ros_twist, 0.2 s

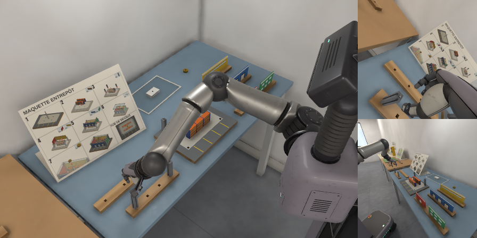R 573 -33 870, 0 -1 -100, 85 -53 0, 24, tips 13 14 105, 13 65 105, 5 36 62, -9 34 56. Base. Camera 310 604 1809, 12 -71 -69, -99 -16 -1

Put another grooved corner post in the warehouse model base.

twist: {linear: {x: -0.003, y: 0.023, z: -0.049}, angular: {x: 0.00, y: 0.00, z: 0.00}}
gripper: {position: 0.023}
thumb: {thumb_x: 0.000, thumb_y: 0.000, thumb_z: 0.000}
index: {index_x: 0.000, index_y: 0.000, index_z: 0.000}
middle: {middle_x: 0.000, middle_y: 0.000, middle_z: 0.000}
ring: {ring_x: 0.000, ring_y: 0.000, ring_z: 0.000}
cmd_vel: {linear: {x: 0.000, y: 0.000}, angular: {z: 0.00}}
